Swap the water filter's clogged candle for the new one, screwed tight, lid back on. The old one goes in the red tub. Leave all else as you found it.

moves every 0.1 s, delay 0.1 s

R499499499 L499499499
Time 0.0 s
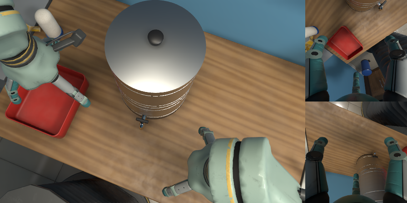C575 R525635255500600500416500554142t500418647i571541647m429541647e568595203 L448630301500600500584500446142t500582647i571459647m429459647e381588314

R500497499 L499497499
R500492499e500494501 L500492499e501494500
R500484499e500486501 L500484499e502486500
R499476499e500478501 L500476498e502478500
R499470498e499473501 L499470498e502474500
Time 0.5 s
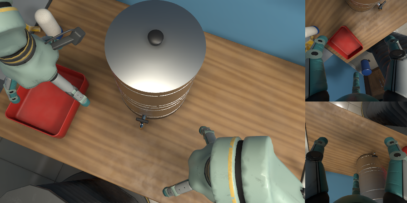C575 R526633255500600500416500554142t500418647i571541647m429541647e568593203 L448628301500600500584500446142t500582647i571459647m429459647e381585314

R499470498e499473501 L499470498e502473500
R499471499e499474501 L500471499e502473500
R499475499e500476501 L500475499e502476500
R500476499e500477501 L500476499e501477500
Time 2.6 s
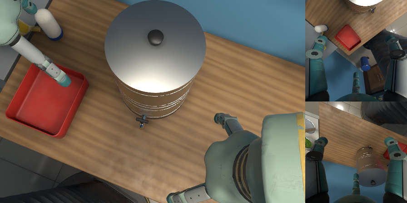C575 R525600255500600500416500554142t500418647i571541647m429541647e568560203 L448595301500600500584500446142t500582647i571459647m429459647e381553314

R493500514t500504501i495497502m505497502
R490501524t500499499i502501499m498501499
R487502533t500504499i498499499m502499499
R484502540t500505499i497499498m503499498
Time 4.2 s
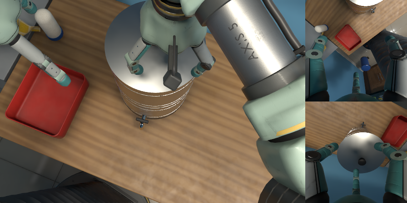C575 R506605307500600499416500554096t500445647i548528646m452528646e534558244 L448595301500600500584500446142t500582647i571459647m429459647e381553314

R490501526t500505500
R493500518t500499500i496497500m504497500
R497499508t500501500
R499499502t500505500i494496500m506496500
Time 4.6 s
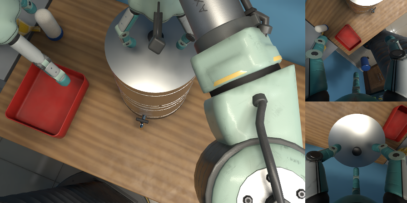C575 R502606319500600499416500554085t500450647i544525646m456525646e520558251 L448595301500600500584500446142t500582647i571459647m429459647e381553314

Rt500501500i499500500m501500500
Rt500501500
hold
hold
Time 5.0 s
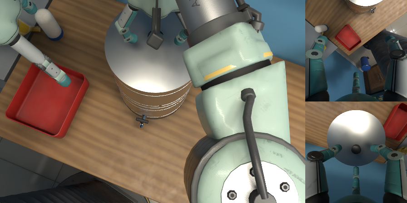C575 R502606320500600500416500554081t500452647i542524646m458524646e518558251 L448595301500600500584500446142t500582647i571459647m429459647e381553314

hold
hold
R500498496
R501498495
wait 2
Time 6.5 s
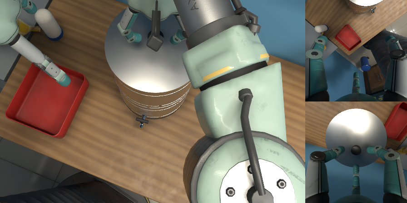C575 R501609320500600500416500554057t500462646i531518645m469518645e518559252 L448595301500600500584500446142t500582647i571459647m429459647e381553314

R501506500t500496501i506503502m494503502
R500506499i502501500m498501500
R500506498
R500506497
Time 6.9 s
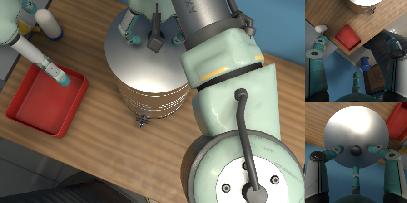C575 R501612321500600500416500554068t500458647i536521647m464521647e518561252 L448595301500600500584500446142t500582647i571459647m429459647e381553314

R501505497
R501505498t500502500i497499500m503499500
R501505498t500510498i488493497m512493497
R500506498t500503499i497498499m503498499
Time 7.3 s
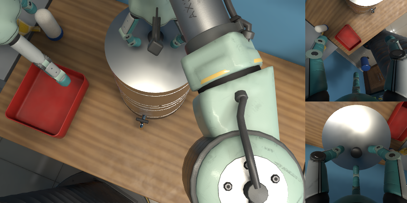C575 R502614321500600500416500554066t500459647i535520646m465520646e519562252 L448595301500600500584500446142t500582647i571459647m429459647e381553314

R500506497t500512497i486492496m514492496
R500506497t500496501i505503502m495503502
R500505497t500498501i504502502m496502502
R500505498
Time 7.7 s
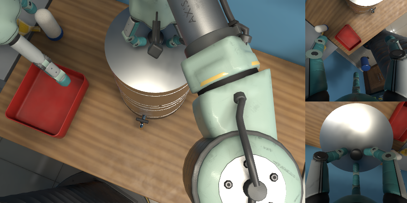C575 R502617321500600500416500554054t500464646i530517646m470517646e519564252 L448595301500600500584500446142t500582647i571459647m429459647e381553314

R500505498
Rt500499500
R500501497
hold
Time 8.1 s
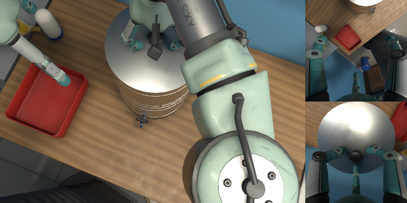C575 R502618321500600500416500554059t500463646i533519647m467519647e519565252 L448595301500600500584500446142t500582647i571459647m429459647e381553314

hold
hold
Rt500504500i495498500m505498500
hold
Rt500504500i495497500m505497500
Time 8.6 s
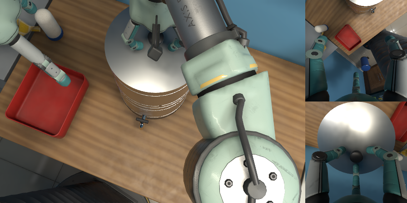C575 R502618321500600500416500554056t500464646i531518647m469518647e519565252 L448595301500600500584500446142t500582647i571459647m429459647e381553314

Rt500504500i496497500m504497500
Rt500504500i496497500m504497500
Rt500504500i495497500m505497500
Rt500504500i495497500m505497500
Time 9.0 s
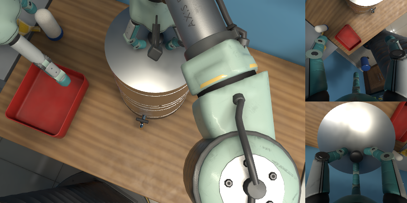C575 R502618321500600500416500554044t500469646i526515647m474515647e519565252 L448595301500600500584500446142t500582647i571459647m429459647e381553314

Rt500504500i495497500m505497500
Rt500504500i495497500m505497500
Rt500504501i495497500m505497500
Rt500504501i499500500m505497500
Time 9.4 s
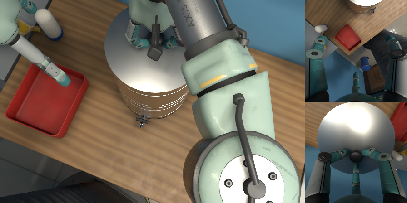C575 R502618321500600500416500554032t500474646i520512647m481511647e519565252 L448595301500600500584500446142t500582647i571459647m429459647e381553314

Rt500505500m505497500
Rt500501500m505497500
Rm503499499
Rt500509496i489493495m510495494
Rt500518492i478487488m519489487
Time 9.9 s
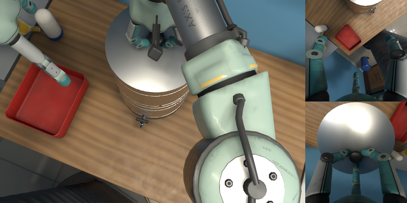C575 R502618321500600500416500554028t500476647i521512647m484509647e519565252 L448595301500600500584500446142t500582647i571459647m429459647e381553314

Rt500519492i477487488m520488487
hold
Rt500516493i480488489
hold
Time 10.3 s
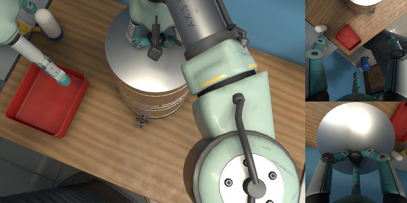C575 R502618321500600500416500554023t500479646i518511646m486508646e519566252 L448595301500600500584500446142t500582647i571459647m429459647e381553314

hold
hold
hold
hold
R501497497
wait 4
R500496498
R500494498
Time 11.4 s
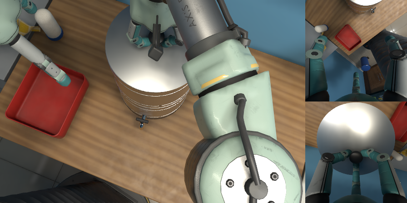C575 R502618321500600500416500554023t500479646i518511646m486508646e520565252 L448595301500600500584500446142t500582647i571459647m429459647e381553314

R499492497
R499491497
R500491497t500518491i477487486m521488486
R500490498t500521490i474485484m524486484
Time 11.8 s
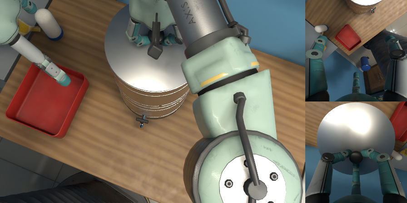C575 R502616321500600500416500554023t500479646i518511646m486508646e519564252 L448595301500600500584500446142t500582647i571459647m429459647e381553314

R500490497t500523488i472484481m526485482
R500490497
R501491497
R501492497
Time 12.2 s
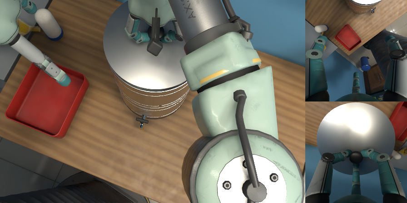C575 R502614321500600500416500554023t500480646i518511646m486508646e518562252 L448595301500600500584500446142t500582647i571459647m429459647e381553314

R500492497
R500491497
R500491497
R500491497
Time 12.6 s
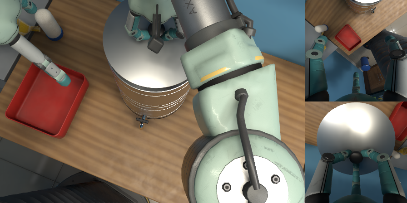C575 R502611321500600500416500554022t500480646i517511646m486508646e518560252 L448595301500600500584500446142t500582647i571459647m429459647e381553314

R500492497
R500491497
hold
R500495497
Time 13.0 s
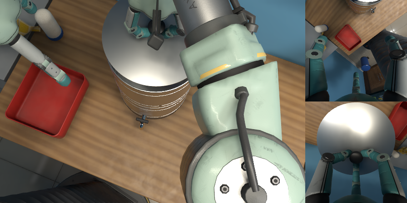C575 R502609321500600500416500554022t500480646i517511646m486508646e517559252 L448595301500600500584500446142t500582647i571459647m429459647e381553314

hold
hold
R503497495
R506495493
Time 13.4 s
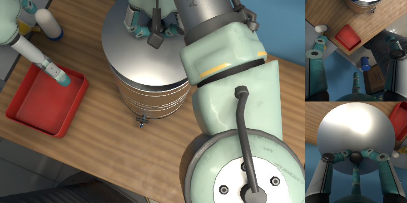C575 R502608321500600500416500554022t500480646i517511646m486508646e517559252 L448595301500600500584500446142t500582647i571459647m429459647e381553314

R512492489
R518490484
R524491479
R528494475
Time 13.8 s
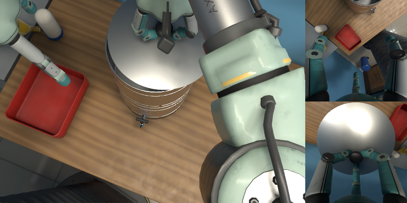C575 R506606318500600500416500554022t500480646i517511646m486508646e522558250 L448595301500600500584500446142t500582647i571459647m429459647e381553314

R530497474e534505483
R531498473
R531499473
R531498473
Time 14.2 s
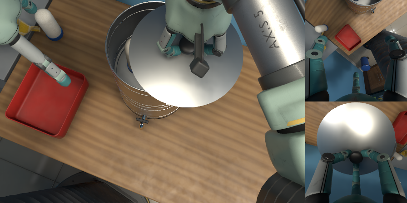C575 R517605309500600500416500554022t500480646i517511646m486508646e535558243 L448595301500600500584500446142t500582647i571459647m429459647e381552314

R531499473
R532498474
R533498473
R534498473t499522488m525486483
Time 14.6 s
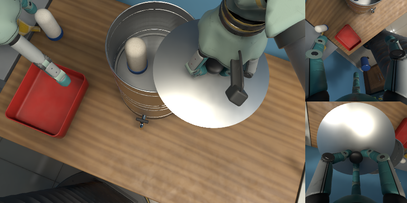C575 R528605300500600500416500554022t500480646i517511646m486508646e547559234 L448595301500600500584500446142t500582647i571459647m429459647e381552314

R534498472
R533499472
R533499471
R533499471
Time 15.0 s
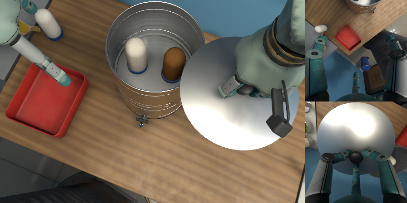C575 R540606290500600500416500554022t500480646i517511646m486508646e556559224 L448595301500600500584500446142t500582647i571459647m429459647e381552314

R533498472
R532498474
R529498477
R524499480
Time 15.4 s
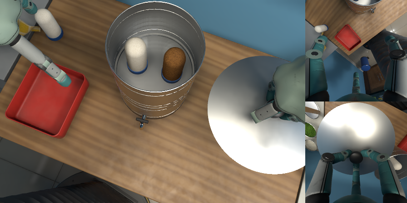C575 R552606280500600500416500554022t500480646i517511646m486508646e564559213 L448595301500600500584500446142t500582647i571459647m429459647e381552314

R517499484
R510499489
R505498494
hold
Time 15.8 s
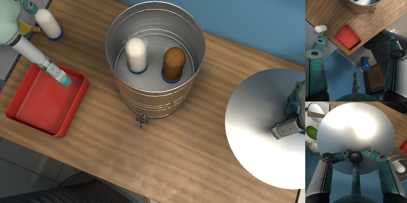C575 R558606275500600500416500554022t500480646i517511646m486508646e567559206 L448595301500600500584500446142t500582647i571459647m429459647e381552314

hold
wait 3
R498498499
R498499500
hold
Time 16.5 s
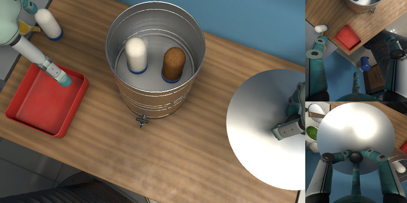C575 R558606275500600500416500554022t500480646i517511646m486508646e567559206 L448595301500600500584500446142t500582647i571459647m429459647e381552314

hold
hold
L504499500500502500500t500499500i499501500m501501500
L510499502500504500500t500494502i492505503m508505503
L521500504500507500500t500497500i497502500m503502500
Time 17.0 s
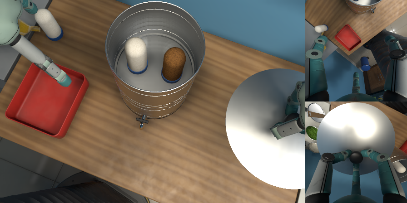C575 R558606276500600500416500554022t500480646i517511646m486508646e567559206 L449595301500600500584500446142t500582647i571459647m429459647e381552314

R499498499 L531500507500510500500t500492500i493504500m507504500
L540502510500513500500t500491499i493504499m507504499
L545505512501515500500t500490499i492505499m508505499
L547507512501516499500t500492499i492505499m508505499
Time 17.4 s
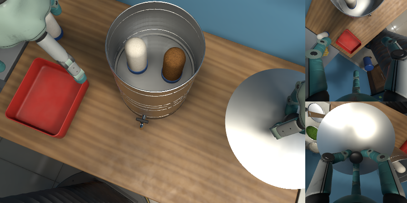C575 R558606276500600500416500554022t500480646i517511646m486508646e567559206 L459595304499600499577500437129t500573647i563464647m437464647e391551315

L547509512501517499500t500494499i491505499m509505499
L545510511500516499500t500494500i490505500m510505500
L544512511500515500500t500494500i489506500m511506500
L542513511500515499500t500493500i491505500m509505500
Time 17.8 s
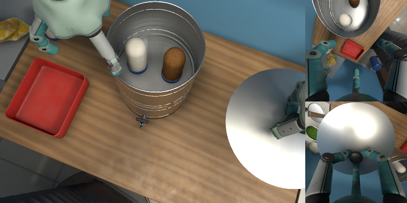C575 R558606276500600500416500554022t500480646i517511646m486508646e567559206 L476599308499600500563500422107t500564646i552470646m448470646e406550314

L541514511501515499500t500492500
L540515511501515499500t500492500i496503500m504503500
Rt499522488i472484481m525487484 L540516510501514499500t500492500i496503500m504503500
L539518510500513499500t500492500i496503500m504503500
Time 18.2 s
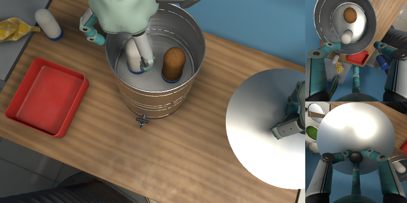C575 R558606276500600500416500554022t500480646i517511646m486508646e567559206 L492604312499600500547500412088t500555646i544475646m457475646e421552311

L538521510501513499500t500490500i495502500m504502500
L534523509501512499500t500494500i495502500m505502500
L529524507501510500500t500495500i495502500m505502500
L520518504500507499500t500496500i496502500m504502500
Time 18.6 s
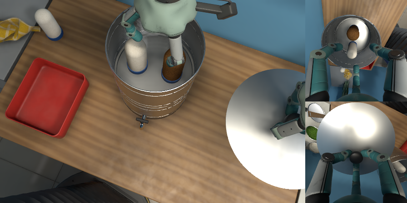C575 R558606275500600500416500554022t500480646i517511646m486508646e567559206 L506612316499600500532500405073t500544646i539478647m461478647e436556305

L512512502500505499500t500492499i491505498m509505498
L505504501t500483496i479512494m521512494
R497497499 Lt500497500i496503500m504503500
Rt499522488i472483481 Lt500504502i506497502m495497502
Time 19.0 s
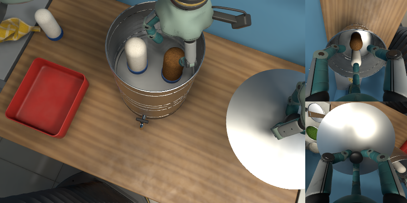C575 R559606275500600500416500554022t500480646i517511646m486508646e567559206 L513617317500600499525499403053t500536645i529483645m471483645e443560302

Rt499522488
Rt499522488 Lt500505501
Rt499522488
Rt499522488
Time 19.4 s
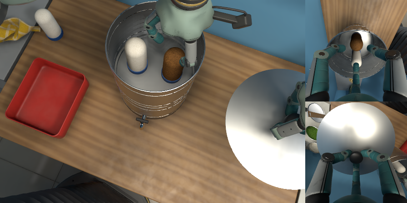C575 R558606275500600500416500554022t500480646i517511646m486508646e567559206 L513617317500600500525500403063t500540647i534480647m466480647e443560302

Rt499522488 L497498499
Rt499522488 L496498498
Rt499522488
Rt499522488 L496498498
Rt499522488 L497498499
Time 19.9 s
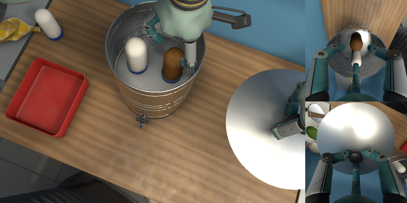C575 R558606275500600500416500554022t500480646i517511646m486508646e567559206 L512617317500600500525500403064t500540647i535480647m466480647e442560302

Rt499522488
Rt499522488
Rt499522488m526488484 L498499499500501500500
Rt499522488 L498499499500503500500
Rt499522488 L498500499500505500500t500499500i499500500
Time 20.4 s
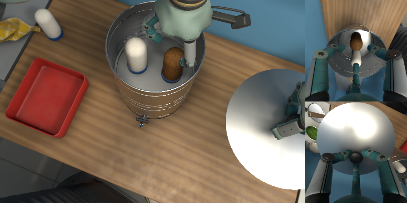C575 R558606275500600500416500554022t500480646i517511646m486508646e567559206 L512617317500600500525500403064t500540647i535480647m466480647e442560302

Rt499522488 L498502499500509500500
Rt499522488 L498504499500510500500m500501500
Rt499522488 L497506500500510500500t500499500i499501500
Rt499522488 L498506500500508500500
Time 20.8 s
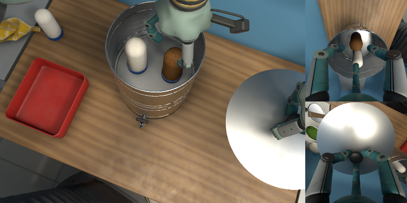C575 R558606275500600500416500554022t500480646i518511646m486509646e567559206 L512618317500600500516500401063t500539647i534480647m466480647e443560302

Rt498522488 L498506500501507500500m501500500
Rt498522488 L498506500501506500500t500499500
Rt498522488 L498505499500505500500e503510498
Rt498522488 L497505499500504500500i499500500
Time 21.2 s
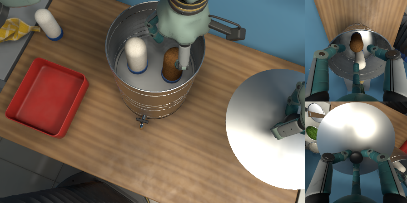C575 R558606275500600500416500554022t500480646i517511646m486509646e567559206 L512621317500600500506500400061t500538647i533481647m467481647e443562303

Rt498522488 L498505499500504500500
Rt498522488 L498505499500504499500
Rt498522488 L498505499500504499500t500499500i499501500m501501500
Rt498522488 L497506499500503500500
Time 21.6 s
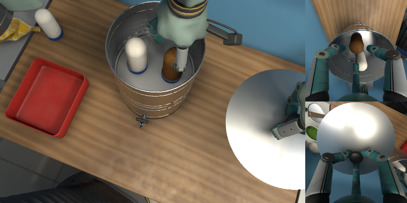C575 R558606275500600500416500554022t500480646i518511646m486509646e567559206 L513623317500600500501500400060t500538647i533481647m467481647e443564303

Rt498522488 L497506499500503500500
Rt498522488 L498506498
Rt498522488 L498505498500502500500
Rt498522488 L498505499500502500500
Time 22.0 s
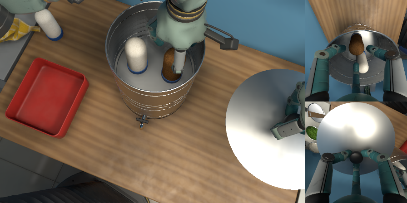C575 R558606275500600500416500554022t500480646i518511646m486509646e567559206 L512626317500600500498500400059t500537647i532482647m468481647e442565303

Rt498522488 L498505499500503500500
Rt498522488i472484481 L497506499t500499500m501500500
Rt498522488 L497506499500502500500
Rt498522488 L497506499500502500500
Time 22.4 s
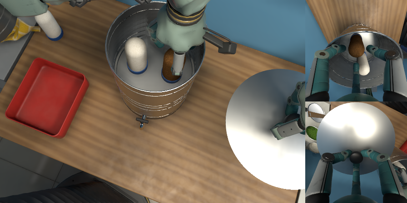C575 R558606275500600500416500554022t500480646i517511646m486509646e567559206 L512628317500600500495500400058t500537647i532482647m468482647e442566303

Rt498522488 L498505499
Rt498522488 L499505499
Rt498522488 L499504499500501499500
Rt498521488 L498503499
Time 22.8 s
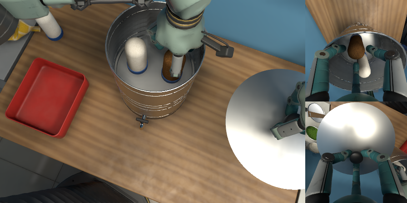C575 R558606275500600500416500554022t500480646i517511646m486509646e567559206 L512631317499600500493500400057t500536647i531482647m468481647e442568303

Rt498521488 L498501499500501500500
Rt498521488
Rt498521489
Rt498521489
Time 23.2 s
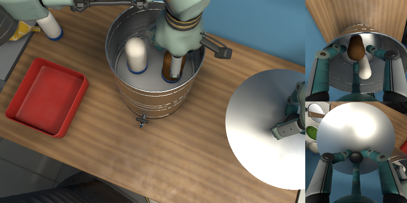C575 R558606275500600500416500554022t500480646i517511646m486509646e567559206 L512632317500600500492500400056t500536647i530482647m468481647e442569304

Rt498521489 Lt500495500i496503500m505503500
Rt498521489
Rt498521489 L499499499t500495500i496503500
Rt498521489 Lt500495500i495503500m505503500
Rt498521489 Lt500495500i495503500m505503500
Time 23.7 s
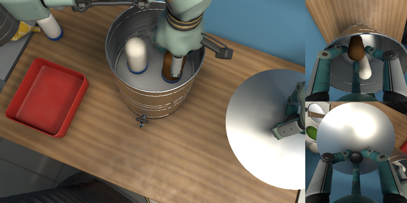C575 R558606275500600500416500554022t500480646i517511646m486509646e567559206 L512632317500600500492500400047t500532647i527485647m473484647e443569303

Rt498521489 Lt500495500
Rt498521489 Lt500499500i499501500m501501500
Rt498521489 Lt500490496i487507495m512507495
Rt498521489 Lt500478490i474515485m526515485
Rt498521489 Lt500469483i463521474m536521475
Rt498521489 Lt500470484i465520475
Rt498521489 Lt500471485m534520477
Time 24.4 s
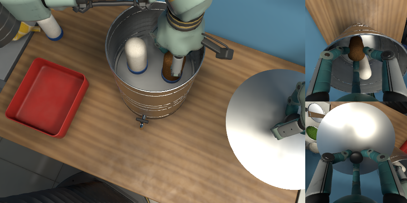C575 R558606275500600500416500554022t500480646i517511646m486509646e567559206 L513632317500600500492500400037t500527646i522487646m477487646e443569303

Rt498521489
Rt498521489 Li466521476
Rt498521489
Rt498521489
Rt498521489
Rt498521489 L498498499500498500500
Rt498521489 L498498499500496500500
Rt498521489 L498498499500495500500
Rt498521489 L498498499500495499500
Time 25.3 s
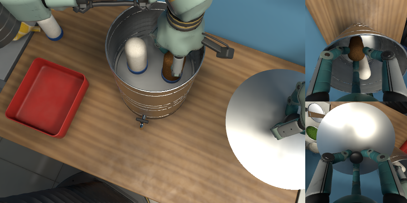C575 R558606275500600500416500554022t500480646i517511646m486509646e567559206 L513632317499600500495500400037t500527646i523487646m478486646e443569303

Rt498521489 L498498499500494499500
Rt498521489 L499498499500495500500
Rt498521489 L499498499
Rt498521489 Li464517476m531522478
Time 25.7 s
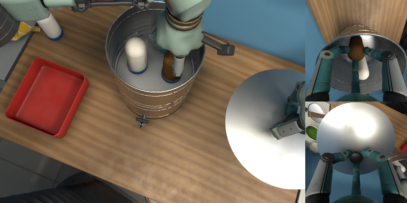C575 R558606275500600500416500554022t500480646i517511646m486509646e567559206 L512632317500600499501499400037t500527646i524489646m479485646e442569303

Rt498521489
Rt498521489
Rt498521489
Rt498521489 L498498499501498499500
Rt498521489 L498498499501496499500i463517475m530523477
Rt498521489 L498499499500494500500
